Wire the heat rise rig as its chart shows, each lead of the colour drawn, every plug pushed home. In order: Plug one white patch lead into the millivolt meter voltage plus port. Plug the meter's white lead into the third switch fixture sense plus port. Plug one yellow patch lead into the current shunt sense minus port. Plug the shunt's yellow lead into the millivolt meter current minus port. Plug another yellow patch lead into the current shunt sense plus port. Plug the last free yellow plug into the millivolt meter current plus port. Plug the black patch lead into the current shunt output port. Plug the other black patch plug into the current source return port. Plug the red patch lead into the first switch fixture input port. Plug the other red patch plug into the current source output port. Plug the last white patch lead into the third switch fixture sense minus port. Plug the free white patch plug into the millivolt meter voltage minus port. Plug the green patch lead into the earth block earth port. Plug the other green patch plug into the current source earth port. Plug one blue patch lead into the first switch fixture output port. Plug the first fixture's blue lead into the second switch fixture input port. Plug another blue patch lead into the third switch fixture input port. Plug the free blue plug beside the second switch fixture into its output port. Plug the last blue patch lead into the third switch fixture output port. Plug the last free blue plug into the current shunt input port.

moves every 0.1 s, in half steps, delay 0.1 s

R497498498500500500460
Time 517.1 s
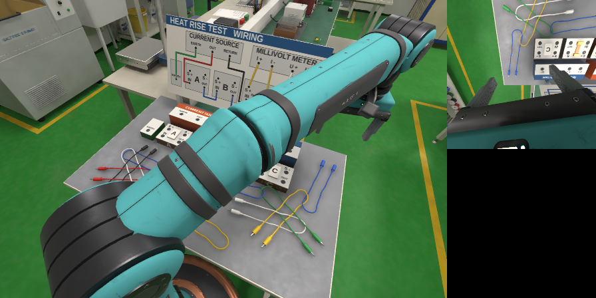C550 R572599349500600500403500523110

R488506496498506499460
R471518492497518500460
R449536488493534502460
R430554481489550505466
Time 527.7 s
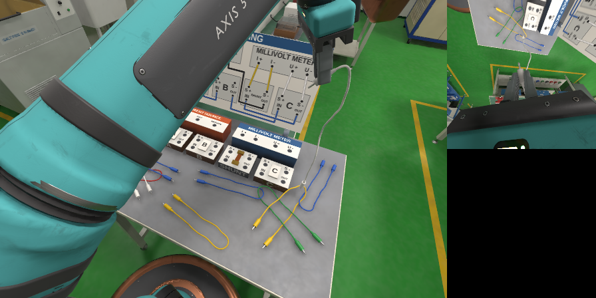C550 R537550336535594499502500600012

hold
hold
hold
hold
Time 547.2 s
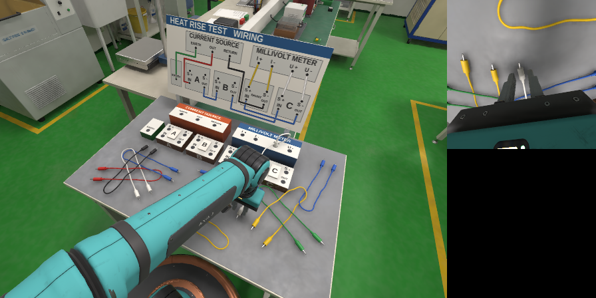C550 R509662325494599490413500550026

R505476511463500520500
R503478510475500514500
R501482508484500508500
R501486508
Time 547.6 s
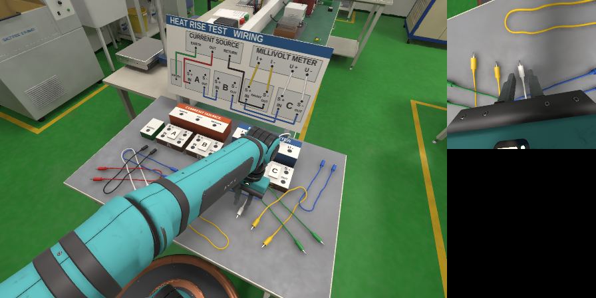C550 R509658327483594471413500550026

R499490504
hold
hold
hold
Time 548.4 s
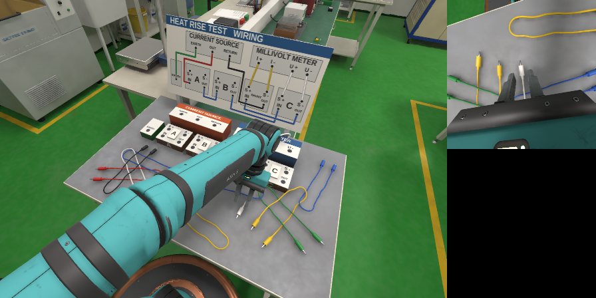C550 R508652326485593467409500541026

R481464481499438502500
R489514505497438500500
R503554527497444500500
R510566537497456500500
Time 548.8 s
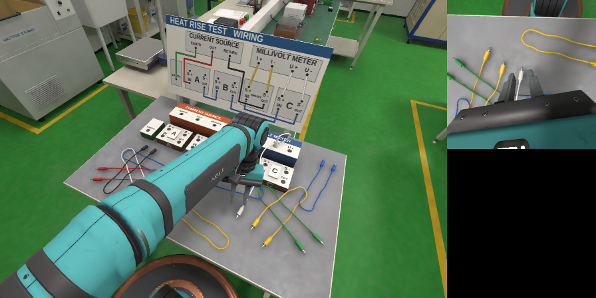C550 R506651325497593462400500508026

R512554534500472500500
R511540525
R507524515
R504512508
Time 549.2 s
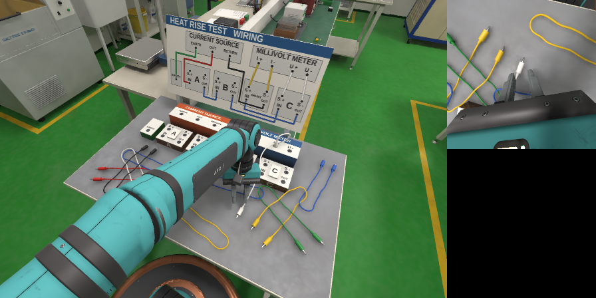C550 R509659330501592462400500496026

hold
hold
hold
R501508491500500500512
R502518484
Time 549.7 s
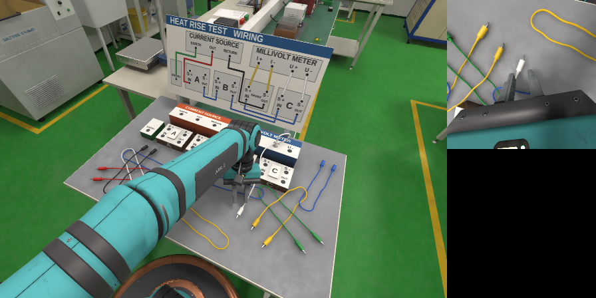C550 R509660331501593462400500496032

R501528481
R499530484
R499532484
R500532483
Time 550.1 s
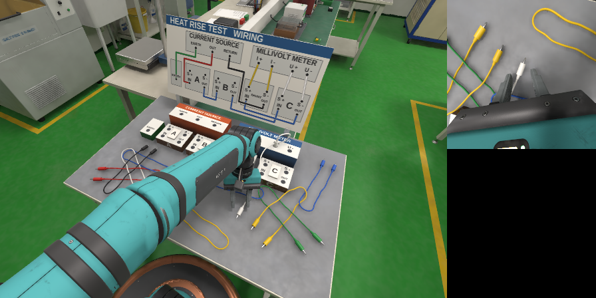C550 R509665328501592462400500496038

R500526483
R499518487
hold
hold
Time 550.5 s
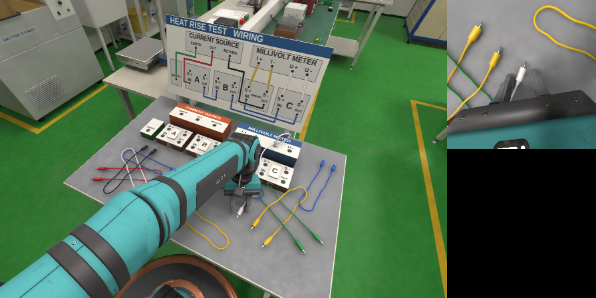C550 R509668326501592462400500496038

hold
R500498497500500500462
hold
hold
hold
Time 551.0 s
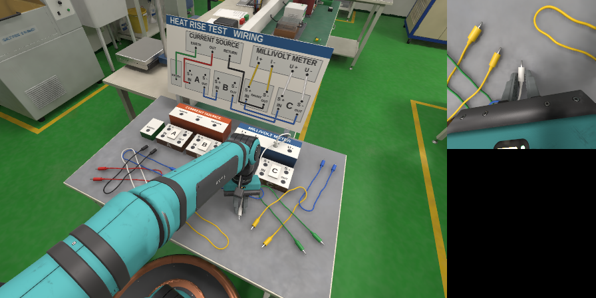C550 R509668326501592462400500496012

R500496500
R500476500
R500450500500506500500
R502420504506522499500
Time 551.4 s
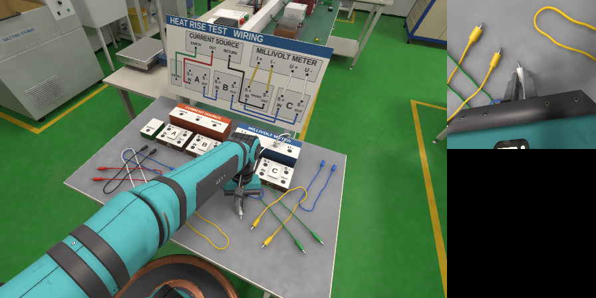C550 R509666326501592462400500497012

R504404505508538499500
R506402509513546499500
R506416512513544499500
R505442511508530499500
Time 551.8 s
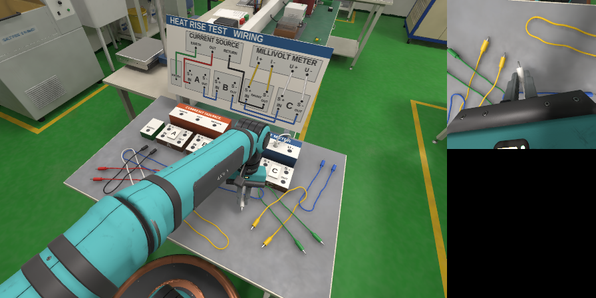C550 R510651328494595468402500518012

hold
hold
hold
hold
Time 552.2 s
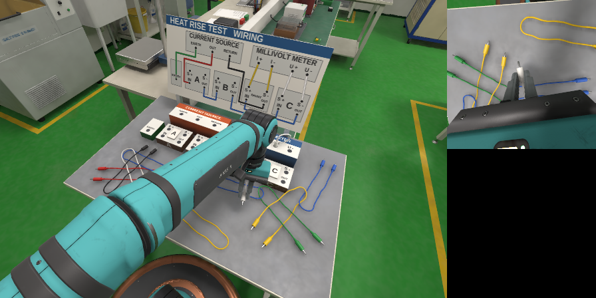C550 R511647329492595470403500525012

R506472509510516497500
R513446519518532493500
R521422533528548488500
R525416540533552485500
R529418548540552480500
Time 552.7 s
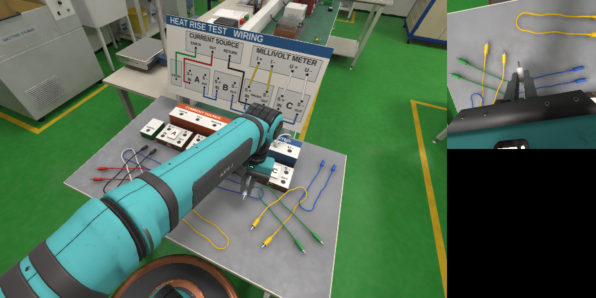C550 R513639332492598481409500542012

R531426555542550473500
R534434562544546467500
R538444567544542463500
R541456569545538459500
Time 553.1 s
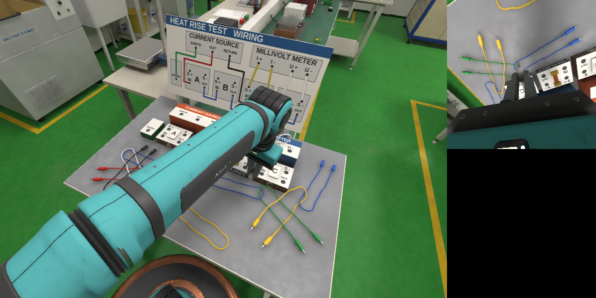C550 R518628341504600504424501565012

R542468571546534454500
R544484572545528449500
R543500573545524446500
R541518569544522443500
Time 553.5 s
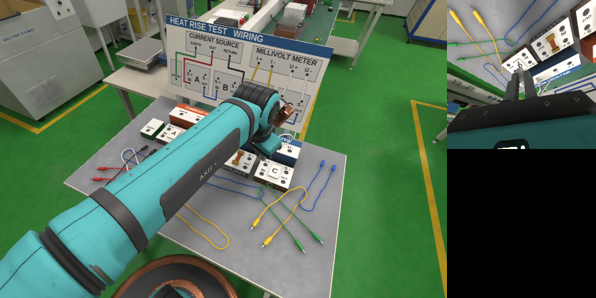C550 R525623353531592524438501579012

R537532564542518442500
R529542551537514446500
R522546541534508450500
R516550532529506454500
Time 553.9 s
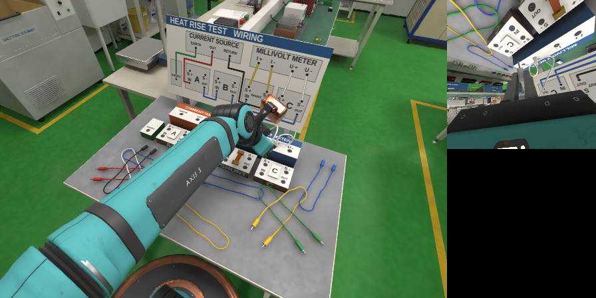C550 R532628362560571536448501585012

R511552525526504457500
R509556521524502460500
R507556518522502464500
R504558515518502471500
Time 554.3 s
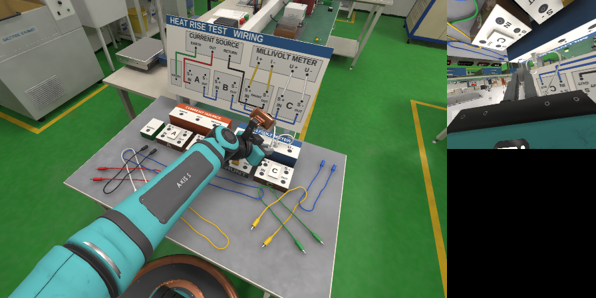C550 R535637367576549543450500587012

R505564514513500479500
R505556511508500489500
R504542505
R501524498
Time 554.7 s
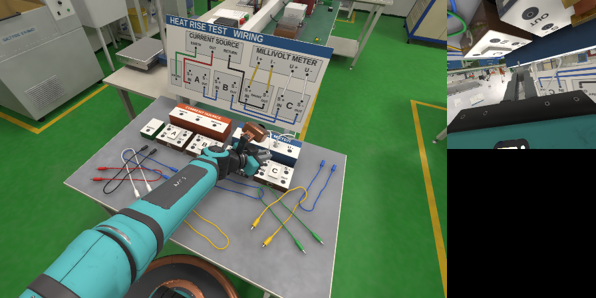C550 R535647369581537546451500587012

hold
R500502497
hold
hold
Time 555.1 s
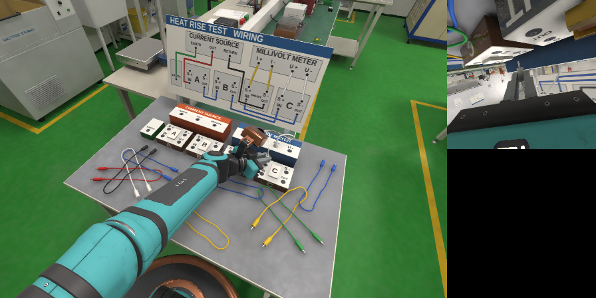C550 R536649369581537546451500587012

hold
R500510500495500506500
R502520501493500512500
R503524502
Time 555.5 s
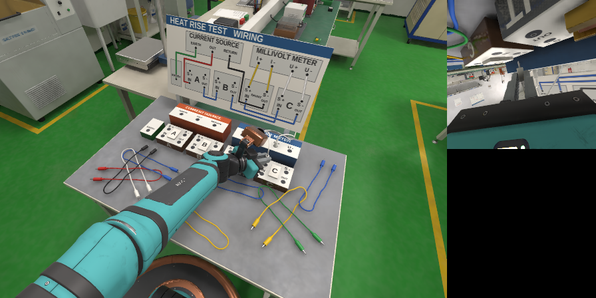C550 R536651369580540545451500587012

R502518501
R500512500
R498508499499500502500
R500506500
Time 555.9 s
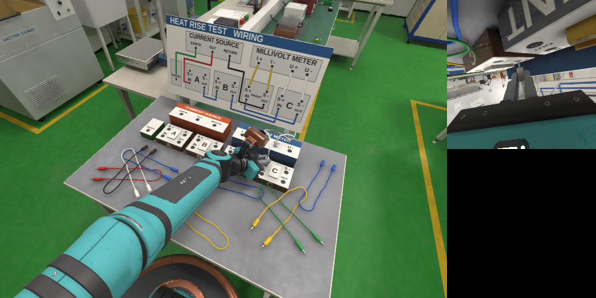C550 R536654369579543544451500587012

R500506500
R500506500
R501504498
R501504498
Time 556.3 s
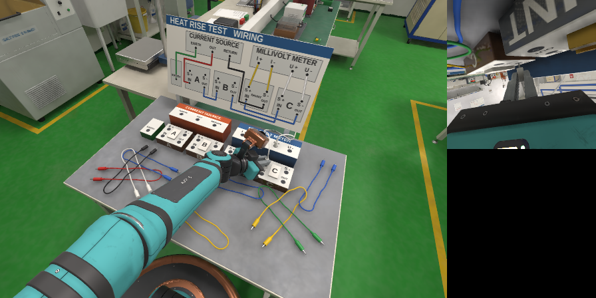C550 R536654369579543544451500587012

hold
R500502500
hold
hold
R498508499
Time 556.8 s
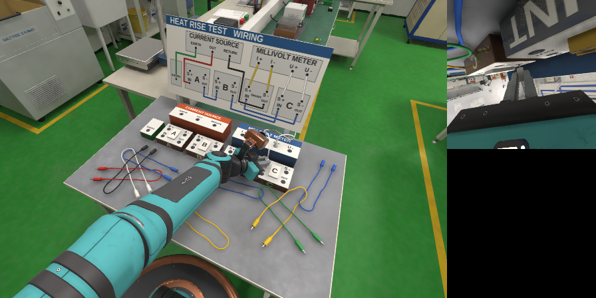C550 R536655369579543544451500587012

R498516499
R500520497
R500524497
hold
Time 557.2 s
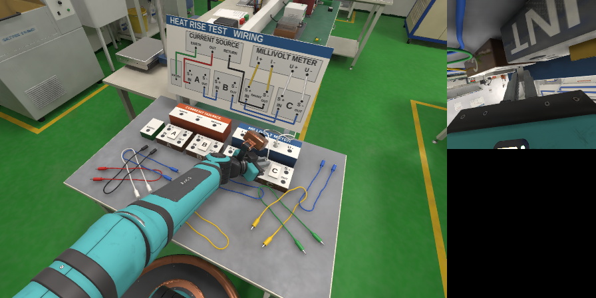C550 R536657369579542544451500587012

hold
R500506497
R498500499
R498498499
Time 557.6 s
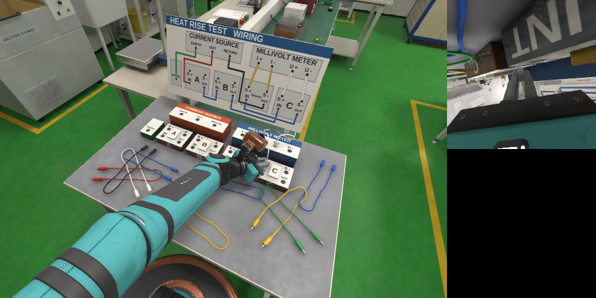C550 R536657369579542544451500587012

hold
hold
hold
R500498497500500500515
R500498497500500500514
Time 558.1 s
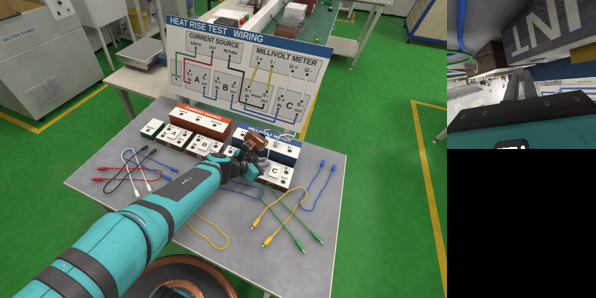C550 R536657369579543544451500587012

hold
hold
R495494496
R479484487
R457468474
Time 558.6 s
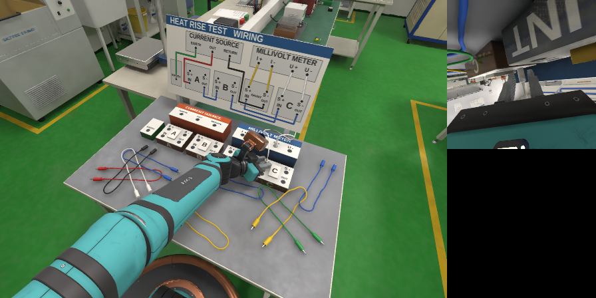C550 R536657369579543544451500587026

R427448457
R409434446499500504500
R421434449491500516500
R445440460483498530500
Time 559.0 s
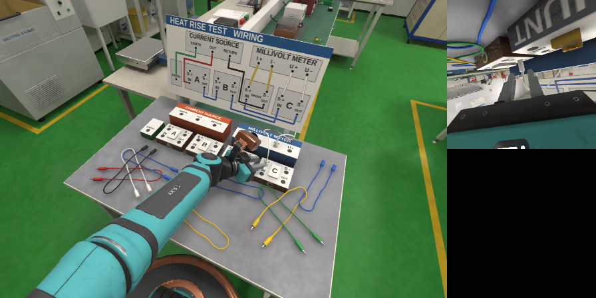C550 R527650364579543544451500587026

R468448472475498541500
R477450473473496547500
R478450469472494552500
R480454463469492556500
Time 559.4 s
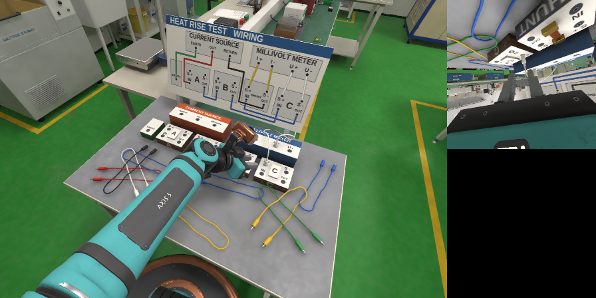C550 R519640357567565537451501587026

R480456456465490558500
R483462448462488562500
R489466440461488560500
R495474432461486560500
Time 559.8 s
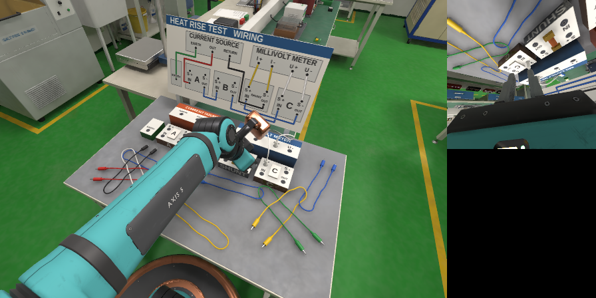C550 R516634350540588525446501584026

R499482427459484559500
R502496420458480558500
R507508413454476556500
R513528408455472551500
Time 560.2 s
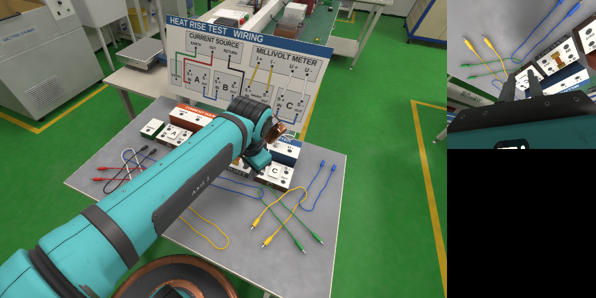C550 R516632339508599507438500579026

R518546407454466546500
R527574416456460540500
R532596429459456532500
R531608451469460522500
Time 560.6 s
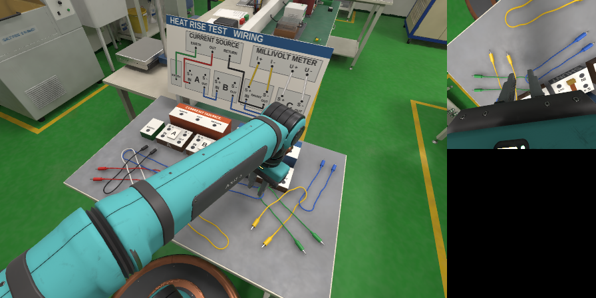C550 R519639325484597482424499565026

R527606473478468513500
R519586487
R512562497
R504536498
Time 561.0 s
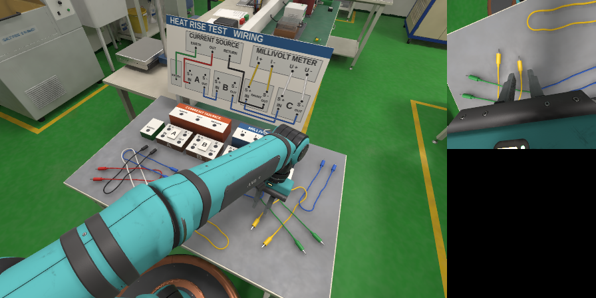C550 R523656321480593468414500552026

R500518497
R498508499
hold
hold
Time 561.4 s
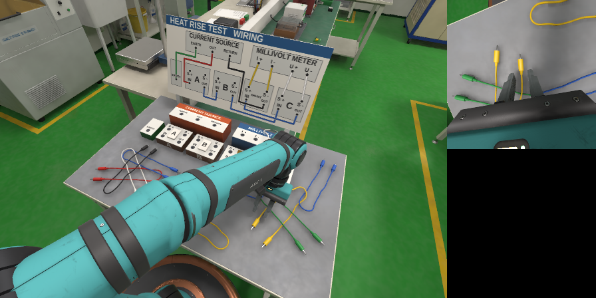C550 R524659321481593468414500551026

hold
R492518487
R487538478499500502500
R484548474
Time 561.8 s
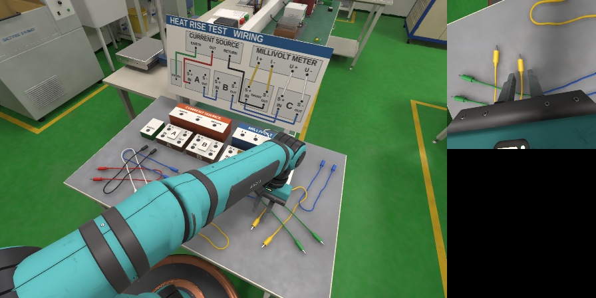C550 R523662319480593468414500551026

R485542477
R489530485
R491518489
hold
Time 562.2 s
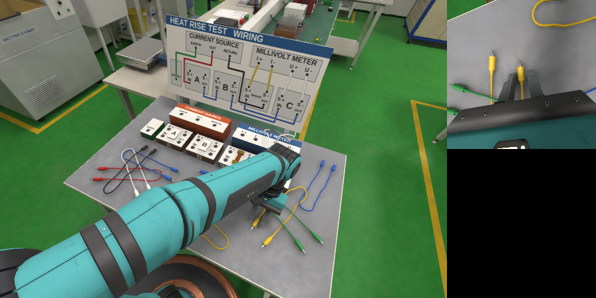C550 R521668317480592467414500551026

R498502496
hold
hold
R500500497500500500474
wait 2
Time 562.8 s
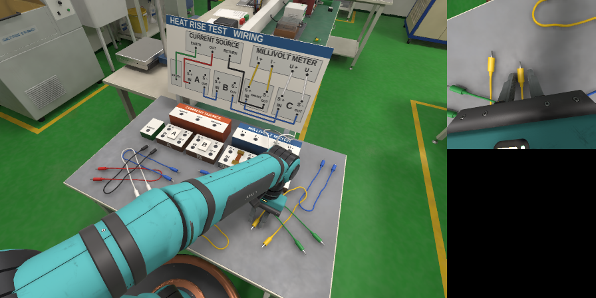C550 R521668316480592467414500551016

hold
R503490500
R513474499
R530452500500498500500
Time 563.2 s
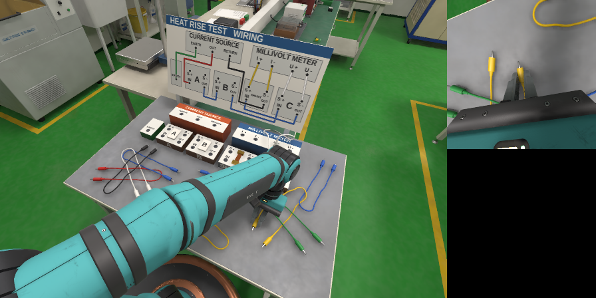C550 R521668316480592467414500551012

R547430500501496498500
R557418500501494498500
R559418501502492497500
R546434501
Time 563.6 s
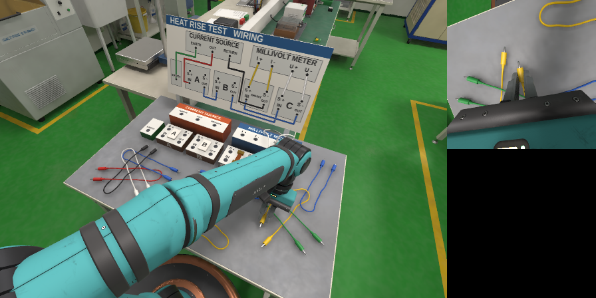C550 R529657316481593468413500549012

R527460500501496498500
R511480498
hold
hold
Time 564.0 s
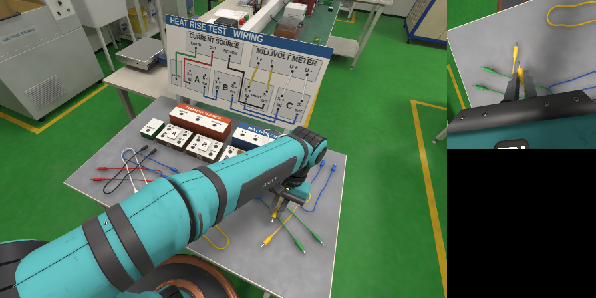C550 R534651316482593468412500547012

hold
R526464502505496496500
R555430503511492495500
R579392503518488493500
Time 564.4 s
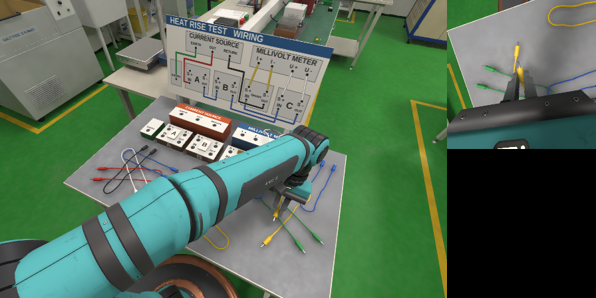C550 R537647317484594469411500546012

R588372502523486489500
R588356502528486486500
R585348503535488483500
R578342505541488481500
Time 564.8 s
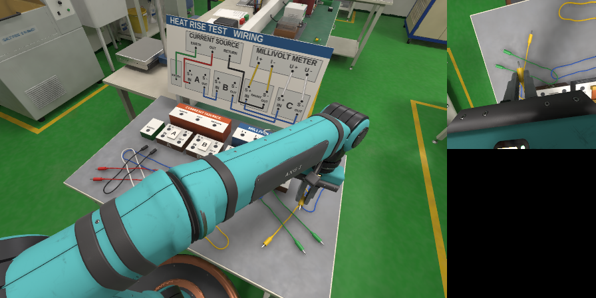C550 R551626318492598483408499539012

R569340504547488480500
R556338501553488479500
R544336500558490478500
R534338498563490479500
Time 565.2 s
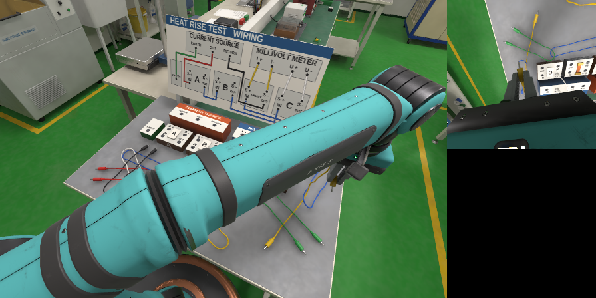C550 R561603318501600506406499534012

R527340497567492477500
R521346498568492478500
R516352499570494479500
R510372500564496480500
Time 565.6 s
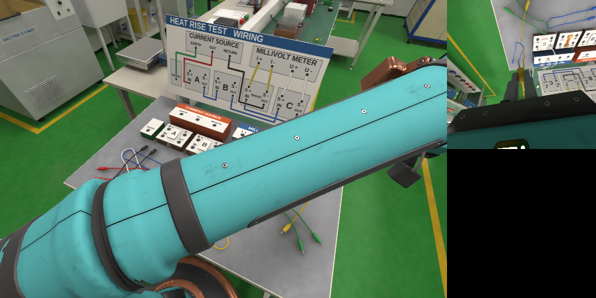C550 R566576318513588545404499528012

R504396501555498483500
R502426501541498488500
R497450500529500491500
R498472499
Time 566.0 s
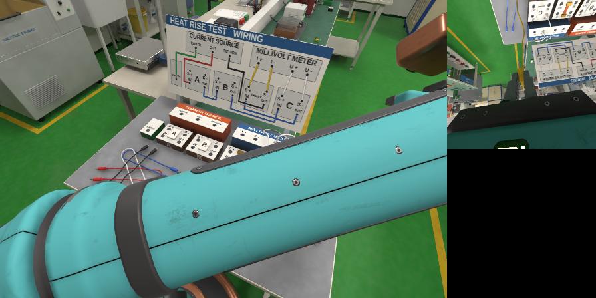C550 R567562318518573566404500527012

hold
R498494499
hold
hold
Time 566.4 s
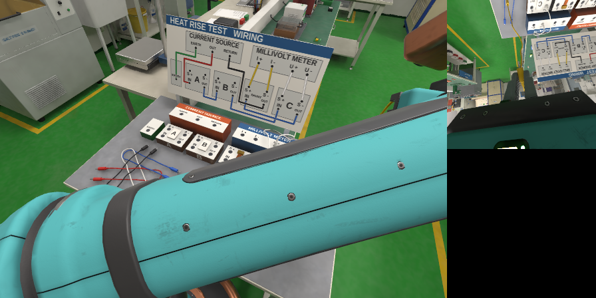C550 R567560318519570568404500527012

hold
hold
R479490492503496500500
R455484484503492500500
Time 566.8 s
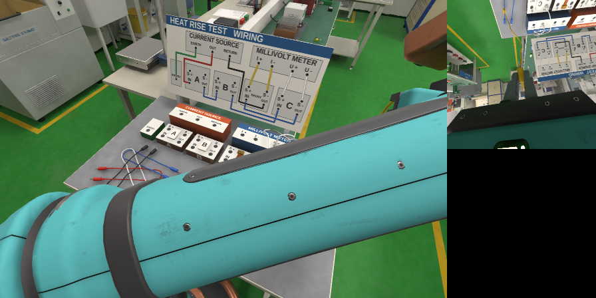C550 R567560318519570569404500527012

R420482471506488499500
R388486460506484499500
R361498450507480498500
R344508446508478499500
